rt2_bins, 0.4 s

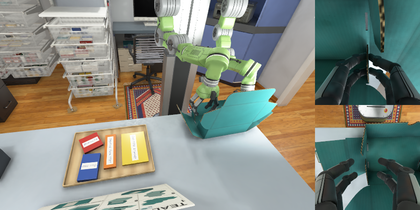R 543 -97 998, 0 0 -100, -5 100 0, 53, tips 18 -37 147, 18 32 147, -18 31 147, -18 -33 147. L 570 136 931, 42 1 -91, -2 100 0, 0, tips 18 6 146, 18 -6 147, -18 -4 142, -18 8 144. Base. Camera 1049 -426 1500, -74 16 -65, 17 98 5

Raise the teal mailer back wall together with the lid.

0 129 123 123 128 128 128 179 128 132 127 128 123 127 128 122 127 128 131 127 128 128 128 128 128 128 255 128 128 128 128 128 128 128 128 128 128 128 128 128 128 128
